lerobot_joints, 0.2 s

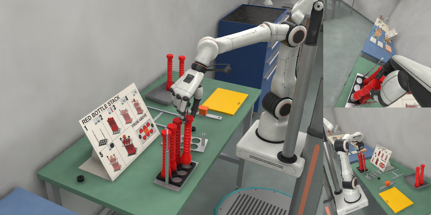R joints -54 -7 105 4 58 -49, 300 468 274, 0 0 -100, 18 98 0, 17, tips 21 40 176, 22 93 177, 9 63 89, -14 60 80, -31 59 72. Torso joints 455. Base. Camera -310 1611 1052, 47 -73 -49, -84 -54 0
{"j1.pos": -54.4, "j2.pos": -7.1, "j3.pos": 104.8, "j4.pos": 4.4, "j5.pos": 57.9, "j6.pos": -49.5, "grip.pos": 12, "thumb_x.pos": 21.4, "thumb_y.pos": 39.8, "thumb_z.pos": 176.0, "index_x.pos": 21.8, "index_y.pos": 92.8, "index_z.pos": 177.4, "middle_x.pos": 9.0, "middle_y.pos": 63.1, "middle_z.pos": 89.1, "ring_x.pos": -13.8, "ring_y.pos": 60.3, "ring_z.pos": 79.8, "little_x.pos": -30.8, "little_y.pos": 59.1, "little_z.pos": 72.0, "t1.pos": 455.0, "forward.pos": 0.0, "left.pos": 0.0, "turn_left.pos": 0.0}

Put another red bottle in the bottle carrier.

{"j1.pos": -53.8, "j2.pos": -7.5, "j3.pos": 106.5, "j4.pos": 6.1, "j5.pos": 57.0, "j6.pos": -50.5, "grip.pos": 1, "thumb_x.pos": 23.4, "thumb_y.pos": 60.5, "thumb_z.pos": 170.3, "index_x.pos": 24.8, "index_y.pos": 73.2, "index_z.pos": 171.6, "middle_x.pos": 9.0, "middle_y.pos": 62.7, "middle_z.pos": 89.8, "ring_x.pos": -14.0, "ring_y.pos": 60.7, "ring_z.pos": 79.7, "little_x.pos": -30.2, "little_y.pos": 59.0, "little_z.pos": 72.4, "t1.pos": 455.0, "forward.pos": 0.0, "left.pos": 0.0, "turn_left.pos": 0.0}
